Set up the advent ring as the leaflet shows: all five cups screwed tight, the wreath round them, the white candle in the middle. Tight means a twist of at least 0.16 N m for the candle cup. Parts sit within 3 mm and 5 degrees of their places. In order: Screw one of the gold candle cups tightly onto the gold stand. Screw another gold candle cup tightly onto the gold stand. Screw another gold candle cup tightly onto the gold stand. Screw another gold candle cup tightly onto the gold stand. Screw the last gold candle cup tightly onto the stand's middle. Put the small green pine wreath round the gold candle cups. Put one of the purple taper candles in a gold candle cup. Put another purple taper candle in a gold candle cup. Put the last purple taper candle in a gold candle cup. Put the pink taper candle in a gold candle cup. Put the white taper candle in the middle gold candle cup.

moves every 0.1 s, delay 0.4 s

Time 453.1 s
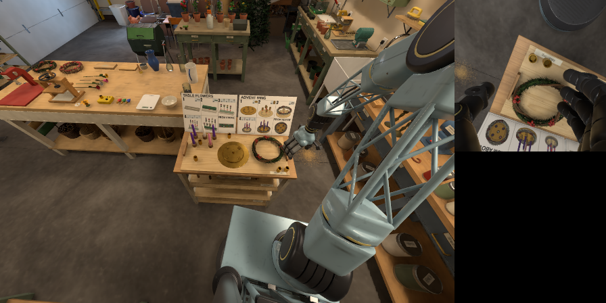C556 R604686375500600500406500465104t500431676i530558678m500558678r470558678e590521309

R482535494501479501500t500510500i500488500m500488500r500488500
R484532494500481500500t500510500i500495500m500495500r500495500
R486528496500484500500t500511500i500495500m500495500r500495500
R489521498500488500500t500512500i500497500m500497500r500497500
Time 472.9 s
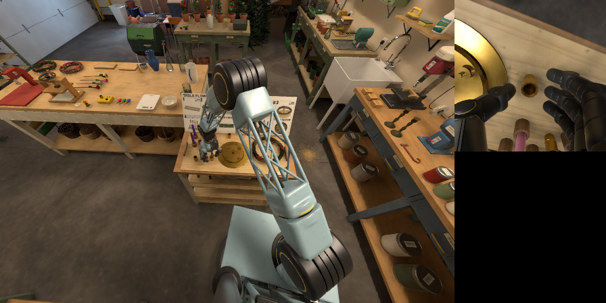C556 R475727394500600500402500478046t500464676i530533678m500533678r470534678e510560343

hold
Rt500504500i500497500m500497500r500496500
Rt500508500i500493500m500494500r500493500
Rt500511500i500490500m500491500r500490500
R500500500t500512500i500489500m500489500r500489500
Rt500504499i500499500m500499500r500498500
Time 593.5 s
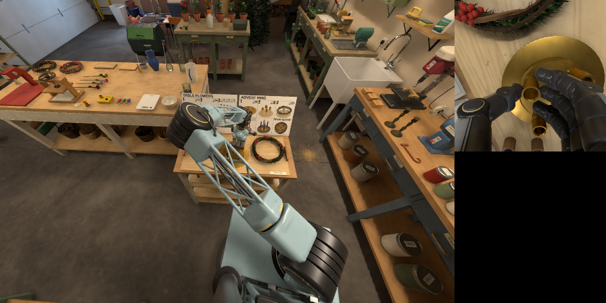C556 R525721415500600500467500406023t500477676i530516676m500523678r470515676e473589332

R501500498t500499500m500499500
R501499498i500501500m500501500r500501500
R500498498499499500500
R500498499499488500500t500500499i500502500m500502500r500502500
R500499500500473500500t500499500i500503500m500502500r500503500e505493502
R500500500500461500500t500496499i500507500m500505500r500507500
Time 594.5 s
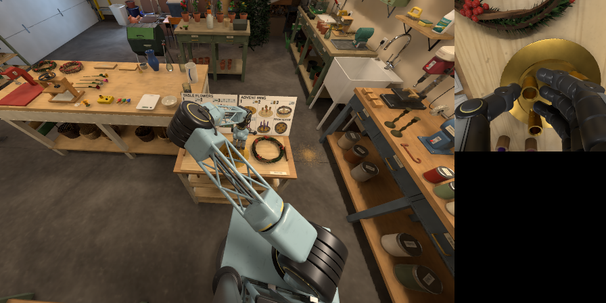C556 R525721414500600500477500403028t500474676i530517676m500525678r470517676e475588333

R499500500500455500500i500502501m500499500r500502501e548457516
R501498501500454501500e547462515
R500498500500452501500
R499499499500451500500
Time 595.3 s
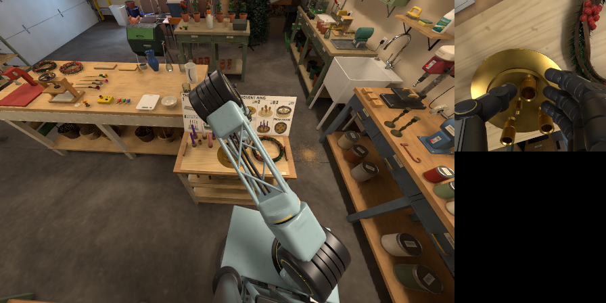C556 R525721414500600500591500458041t500467675i530531678m500531678r470530678e496568340

R500499499500448501500
R501499499500447501500e525492507
R501500500500446500500
R499500500500446500500
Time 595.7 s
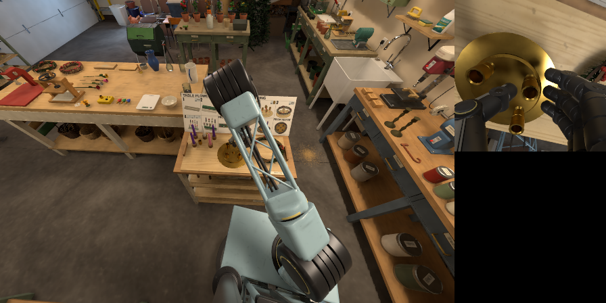C556 R525721414500600500598500520041t500467675i530531678m500531678r470530678e506563343

R501500500499446500500
R502499500499445500500
R500499500500445500500
R499500500500445501500
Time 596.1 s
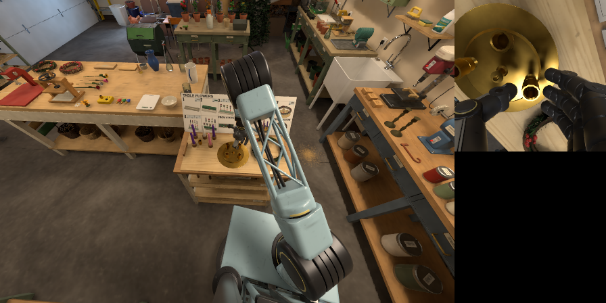C556 R525721414500600500549500587041t500467675i530531678m500531678r470530678e516559345

R501501499500446501500
R502500500500446500500
R500500500500445500500
R499500500500445500500
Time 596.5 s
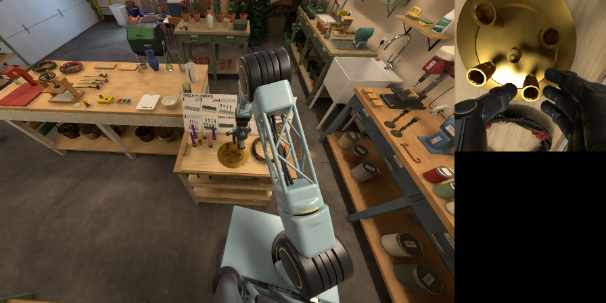C556 R526721414501600500481500598041t500467675i530531678m500531678r470530678e528557348

R500500500500446500500
R500500500500446500500e527503505
R500500500499445500500
R501500500499445500500
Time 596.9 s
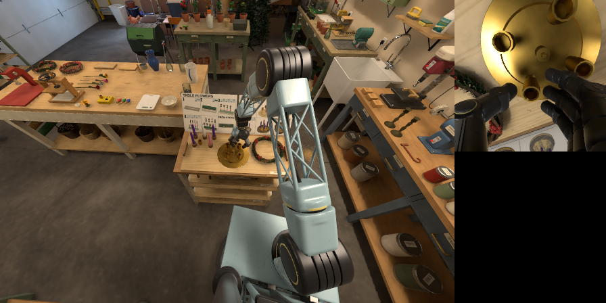C556 R526721414500600500411500546041t500467675i530531678m500531678r470530678e540556350

R501499500500446501500e528505504
R500499499500446501500
R499500499500445500500
R500501500500446500500
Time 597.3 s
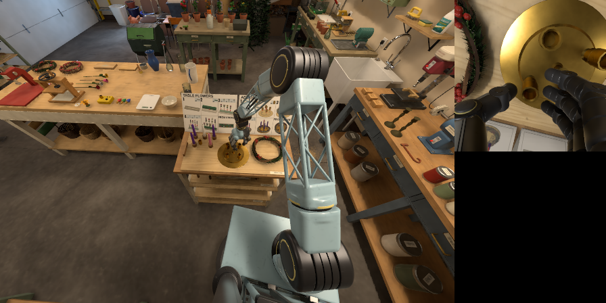C556 R525721415501600500402501479041t500467675i530531678m500531678r470530678e552558353

R501501500500448501500
R501500500500463501500
R500500500500483500500
hold
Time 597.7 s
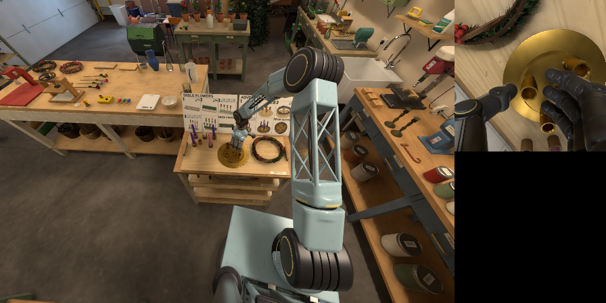C556 R525721414500600500456500410041t500467675i530531678m500531678r470530678e564560354

hold
Ri500499500
Rt500503500i500495500m500496500r500496500
Rt500507500i500492500m500492500r500493500
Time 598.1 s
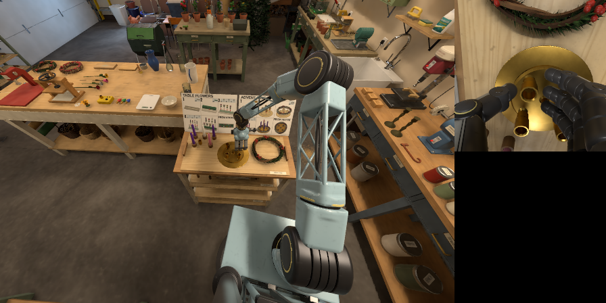C556 R525721414500600500507500400041t500467675i530531678m500531678r470530678e572564355

Rt500510500i500490500m500490500r500490500
Rt500511500i500495500m500490500r500494500
Rt500504500i500494500m500495500r500495500
Rt500501500i500499500m500499500r500499500
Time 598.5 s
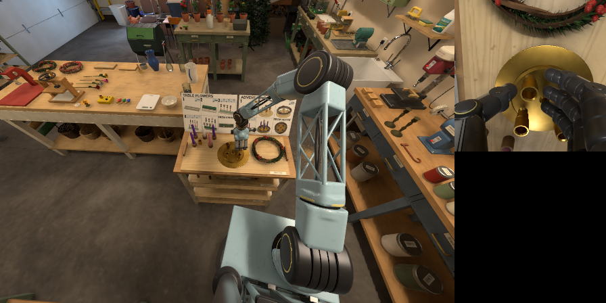C556 R525721414500600500508500400040t500467675i530529678m500530678r470530678e572563355

Rt500510496i500494498m500493497r500495498
R500500499500501500500t500519492i500491496m500489496r500491497
R500500499500512500500t500523490i500490496m500487495r500490496
R501500499500528500500t500522491i500492497m500486495r500492497
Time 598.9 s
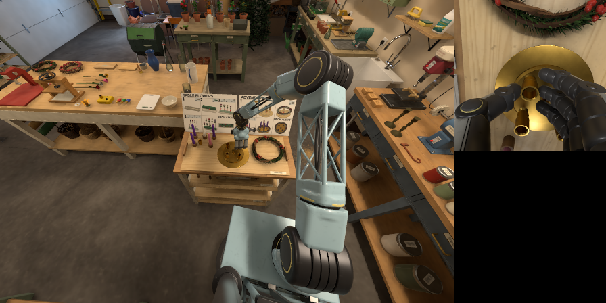C556 R525721414500600500507500400025t500474676i530521678m500523679r470521678e572563355

R501499498500542500500m500485495r500496499
R500499498500549500500t500519493i500498500
R500499498500553500500t500518493
R500499498500555500500t500517494i500501501r500501501
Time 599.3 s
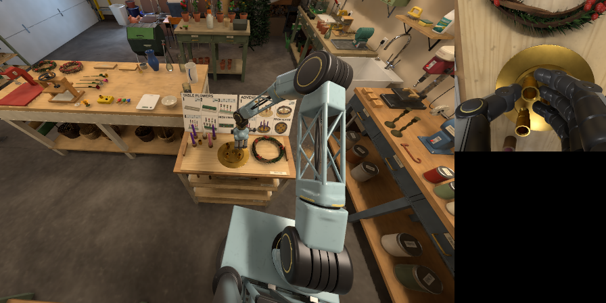C556 R525721414500600500506500400023t500476675i530514676m500522678r470515676e571563355

R500499497500556499500t500516494m500485496e467491494
R500499497500556499500t500514495i500502501
R499499498500556500500t500513495m500486495r500502500
R499499498500556500500t500512496i500502501m500486496
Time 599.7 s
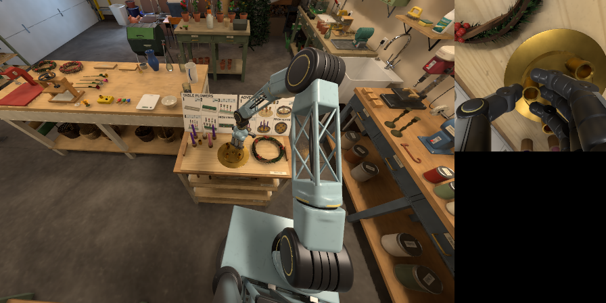C556 R525721415500600500440500420022t500478675i530508674m500524678r470510674e562560354

R499499498500556500500t500511496m500487496r500502501e466497494
R499500499500556499500t500512496m500485496r500500501
R498500499500556499500
R499499499499556500500
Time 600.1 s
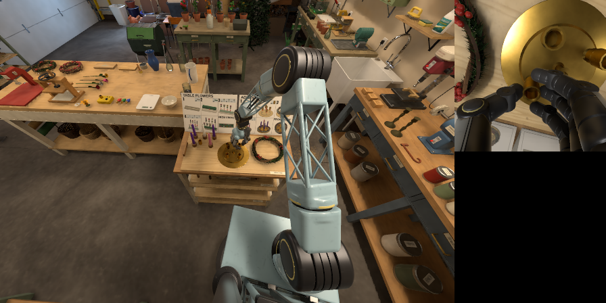C556 R526721415500600500401500488023t500478675i530510675m500524679r470511675e551557352

R499499499500556500500t500511496m500486496
R498499500500556499500r500501500
R498499500500555499500t500509497i500501500m500487496
R499499500500555500500m500486496
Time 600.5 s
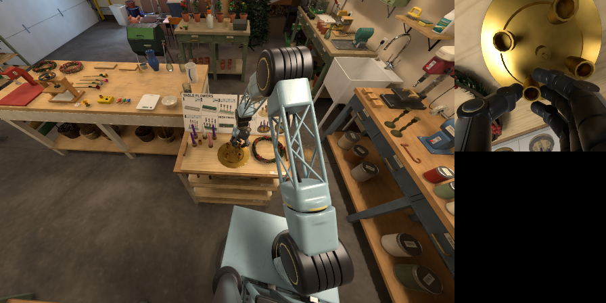C556 R526721415500600500416500555023t500478675i530511676m500524679r470512676e538556350

R499499500500555500500t500508497r500501500
R499500500500555500500m500487496e467508493
R499500500500554500500
R500500500500553500500
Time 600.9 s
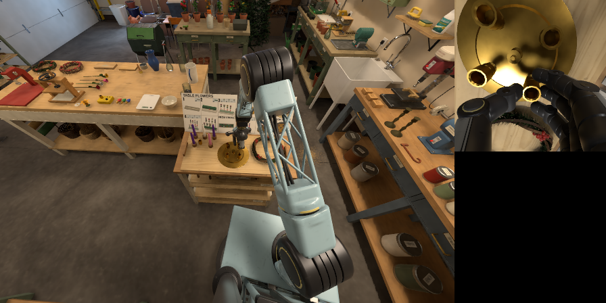C556 R526721414500600500491500600023t500478675i530511676m500524679r470512676e526557347

R500500500500553500500
R500500500500553500500
R500501500500552500500t500510497m500486496
R500500500499551500500
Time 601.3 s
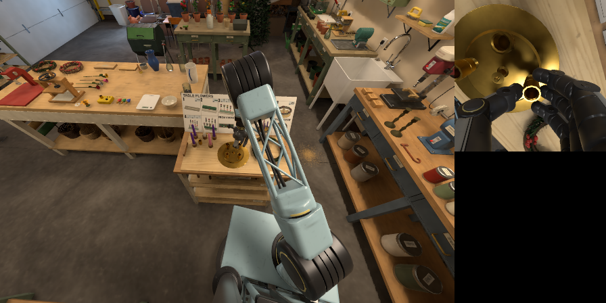C556 R525721414500600500557500582023t500478676i530512676m500524679r470513676e514560345

R501500500499550500500e473515492
R501501500500549499500
R500500499500548499500
R501500499500547500500
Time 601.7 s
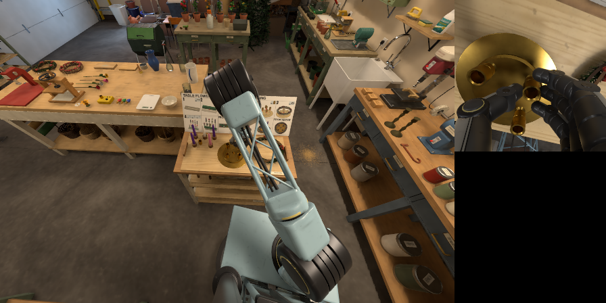C556 R525721414499600500600500510023t500478675i530512676m500524679r470513676e504564342

R501500499500546500500e476519493
R501500499500545500500
R501500499500545499500t500509497m500488496e470528490
R501500499500545500500i500500501e467533488
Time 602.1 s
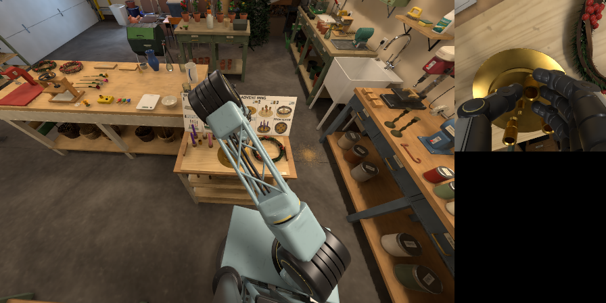C556 R525721414500600500581500442023t500478676i530512676m500524679r470513676e493570339

R501500499500544500500
R501501499500544500500e484519494
R501501499500534500500
R500500499500517500500t500508498i500501500r500501501
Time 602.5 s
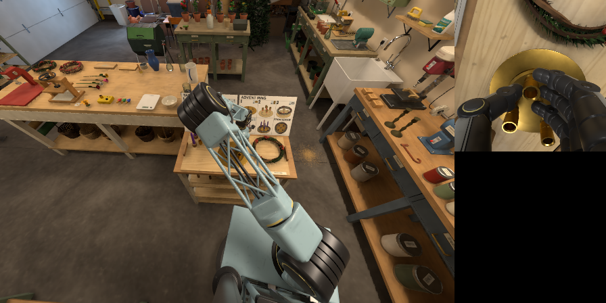C556 R525721415500600500528500404023t500477676i530512676m500523679r470513676e483578336

hold
Rt500507498
Rm500490497
hold
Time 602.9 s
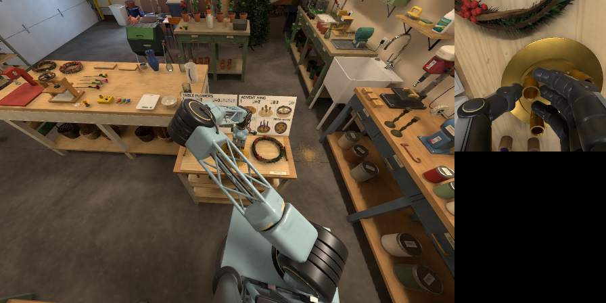C556 R525721415500600500470500405023t500477676i530512677m500523679r470513676e475587333

Rt500505498m500492498
Rt500502499m500497499
R500501498t500499500m500501500
Ri500501500r500501500
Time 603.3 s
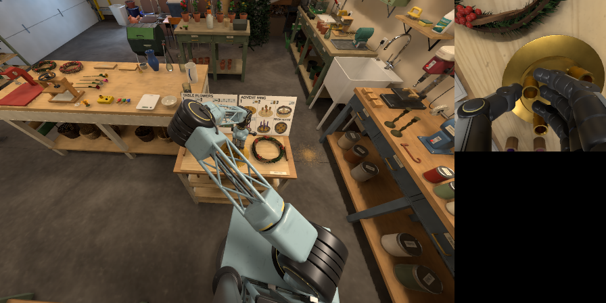C556 R525721415500600500466500406023t500477676i530513677m500523679r470514677e475587333

R500500498500497500500t500499500i500502500m500501500r500502500
R500500499500483500500m500502500
R500500499500468500500t500498500i500504500m500504500r500504500e506493503
R500499500500459500500t500495499i500510500m500506499r500509500
R501500500500456500500t500491499i500514501m500508499r500513501e522476509
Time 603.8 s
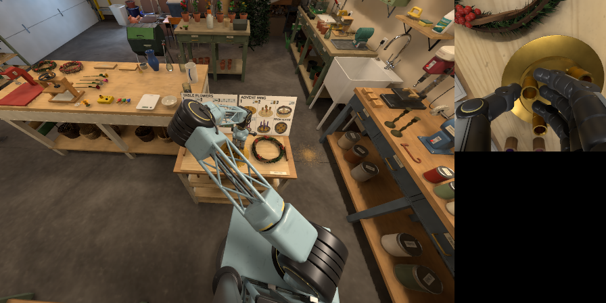C556 R525721415500600500467500406026t500475676i530513677m500524679r470515677e475587333

R501500500500455500500t500491499i500512501m500505499r500511501e542461516
R502499501500454500500t500496500i500508501m500501500r500507501e550458517
R501498501500453500500t500501500
R499498500500452500500t500502500r500502500
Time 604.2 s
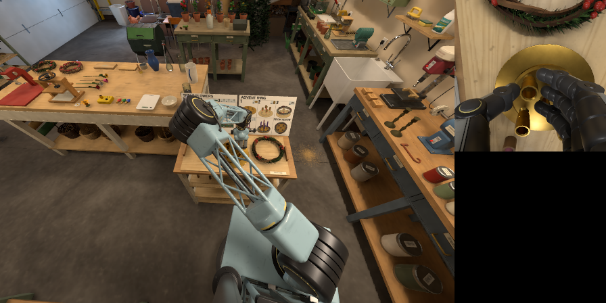C556 R525721414500600500505500400032t500472677i530518677m500527679r470519677e477584334

R498500499500452500500
R500500500500452500500
R501500500500451500500
R500499500500450500500
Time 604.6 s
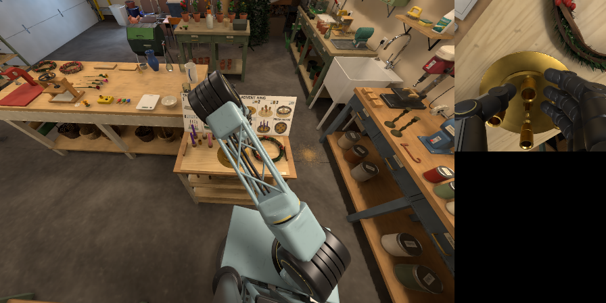C556 R525721414500600500566500425043t500465676i530529678m500531678r470529678e493570339

R501499499500449500500
R501499499499447501500
R501500499499446501500
R500500501500446500500
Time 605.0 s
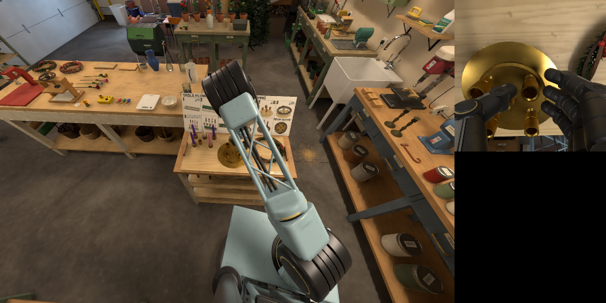C556 R525721414500600500600500495041t500467676i530530678m500531678r470531678e503564342

R500499500500446500500e525493506
R500499499500445500500
R500500500500445501500
R500500501499445501500
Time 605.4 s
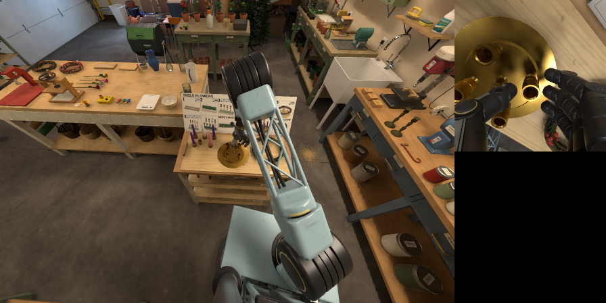C556 R526721414500600500575500566041t500467676i530530678m500531678r470531678e515560345

R500500501499446500500
R500500500500446500500
R500500500500445501500
R501499500500445501500
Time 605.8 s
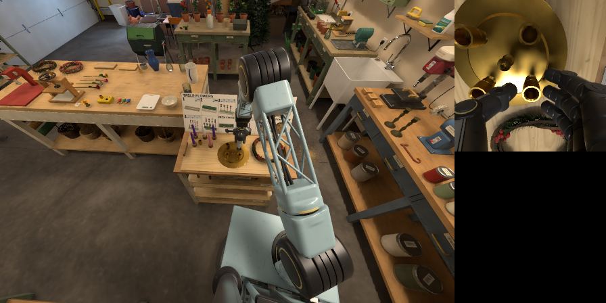C556 R526721414500600500505500600041t500467676i530530678m500531678r470531678e526557348

R501500500500445500500e525501505
R500500499500446500500
R500500499500446500500
R501500500500445500500
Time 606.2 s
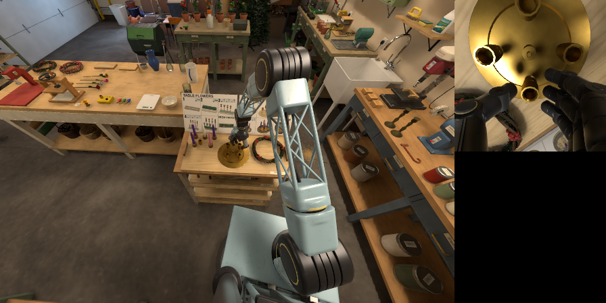C556 R525721415500600500432500573041t500467676i530530678m500531678r470531678e539557350

R501500500500445500500
R500500500500446500500
R500500500499446500500
R500500500499446500500
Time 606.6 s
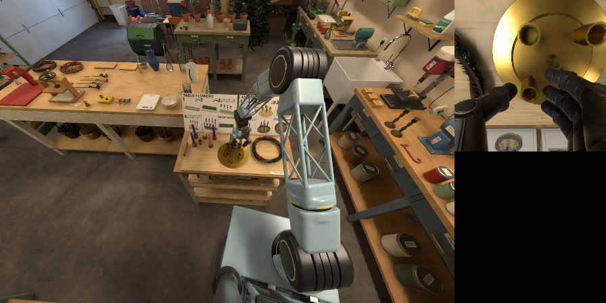C556 R525721414500600500400500503041t500467676i530530678m500531678r470531678e549557352

R500500500500447501500
R500500500500448501500
R501500500500449501500e524510503
R500500500500458500500
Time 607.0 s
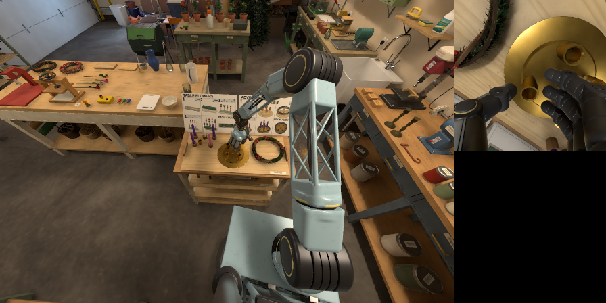C556 R525721414501600500428500430041t500467676i530530678m500531678r470531678e561560354

R500500500500477500500
R500500499500493500500
hold
hold
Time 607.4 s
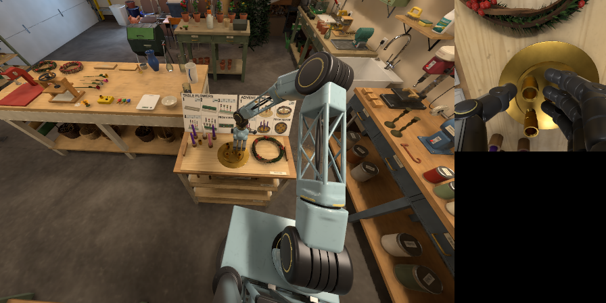C556 R525721415500600500495500400041t500467676i530530678m500531678r470531678e573564356

Rt500503500i500498500m500497500r500498500
R500500500500500500500t500506500i500494500m500493500r500494500
Rt500509500i500491500m500490500r500491500
Rt500511500i500490500m500493500r500489500
Rt500505500i500496500m500494500r500495500
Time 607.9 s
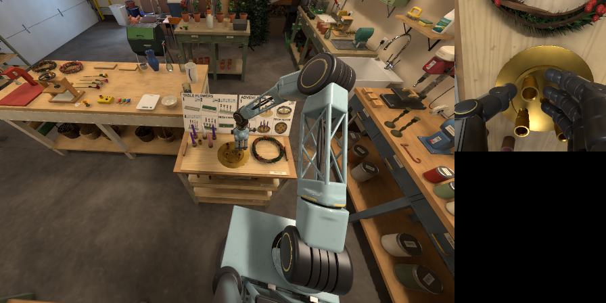C556 R525721414500600500507500400041t500467676i530530678m500531678r470531678e575565356

Rt500499500i500495500m500499499r500495500
Rt500507497i500498499m500494498r500498499
Rt500517494i500494498m500490497r500494498
Rt500524490i500491496m500486495r500491496
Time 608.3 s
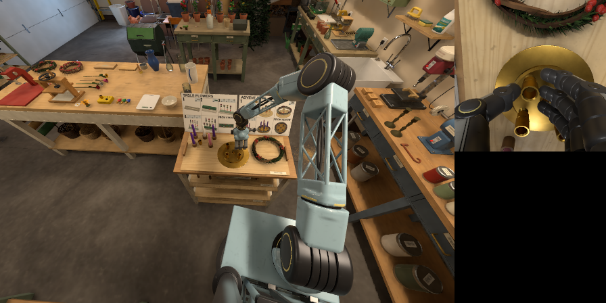C556 R525721414500600500507500400026t500474676i530522678m500523679r470523678e575565356

Rt500522491
R500500498500506500500i500494498m500484495
R500499498500521500500t500518493i500498500r500498500
R501499498500537500500t500517493m500484495
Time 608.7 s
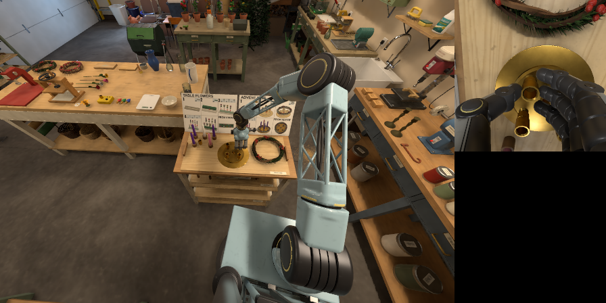C556 R525721415500600500507500400024t500476676i530518677m500523678r470518677e575565356

R501499498500547500500t500516494i500501501r500501501
R500499498500552500500t500515495i500502501m500485496
R500499498500554500500t500514495r500502501
R500499498500555500500m500486496
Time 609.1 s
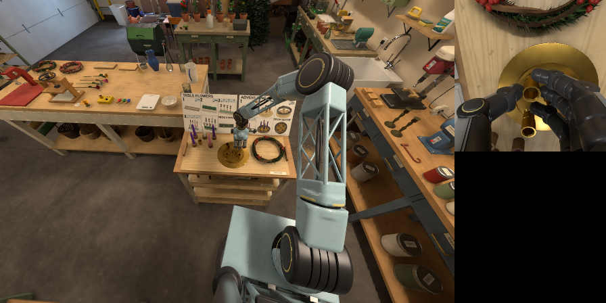C556 R525721415500600500488500401022t500478675i530510674m500524678r470510674e573565356

R500499498500556499500t500513495i500502500
R500499498500556499500t500512496m500486496r500502501
R499500498500556499500t500511496r500502500
R499500499500556500500t500512496i500500501r500501500
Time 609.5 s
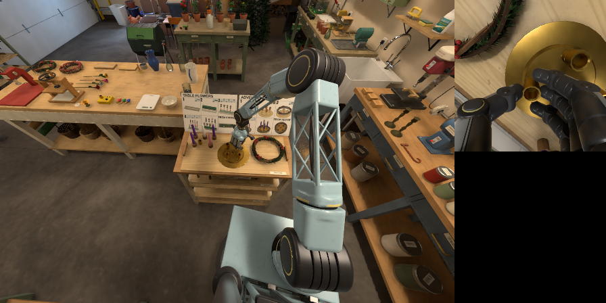C556 R526721415500600500431500428023t500478675i530511675m500524679r470511675e564561355

R499500499500556500500
R499499499500556499500r500499500
R499499499500556499500
R499500499500555499500
